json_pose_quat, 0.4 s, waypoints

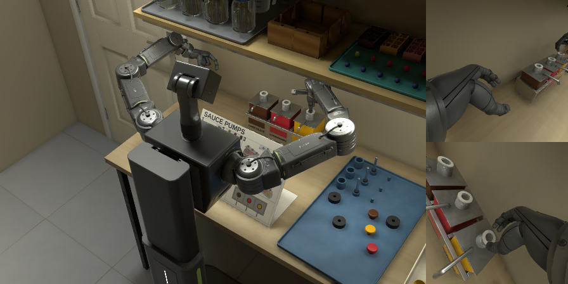R 625 -115 211, -1 0 -100, 91 42 -1, 31, tips 13 17 105, 20 61 105, 5 61 106, -8 34 55, -18 33 50. L 580 359 243, -16 -62 -76, -97 26 0, 49, tips 13 -8 104, 20 -70 106, 5 -70 106, -8 -34 55, -18 -33 50. Base. Camera -767 -805 1391, 56 50 -66, 62 -78 -6
{"right": {"position": [0.625, -0.115, 0.211], "rotation": [0.002, -0.537, -0.844, 0.002], "gripper": 0.031, "thumb": [0.013, 0.017, 0.105], "index": [0.020, 0.061, 0.105], "middle": [0.005, 0.061, 0.106], "ring": [-0.008, 0.034, 0.055], "little": [-0.018, 0.033, 0.050]}, "left": {"position": [0.580, 0.359, 0.243], "rotation": [0.270, 0.573, -0.745, 0.211], "gripper": 0.049, "thumb": [0.013, -0.008, 0.104], "index": [0.020, -0.070, 0.106], "middle": [0.005, -0.070, 0.106], "ring": [-0.008, -0.034, 0.055], "little": [-0.018, -0.033, 0.050]}, "base": [0.000, 0.000, 0.000]}

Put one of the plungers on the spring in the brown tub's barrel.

{"right": {"position": [0.572, -0.261, 0.178], "rotation": [0.002, -0.581, -0.814, -0.001], "gripper": 0.032, "middle": [0.005, 0.062, 0.106]}, "left": {"position": [0.580, 0.358, 0.243], "rotation": [0.270, 0.573, -0.745, 0.210], "thumb": [0.013, -0.008, 0.105], "middle": [0.005, -0.070, 0.105], "little": [-0.018, -0.032, 0.050]}}
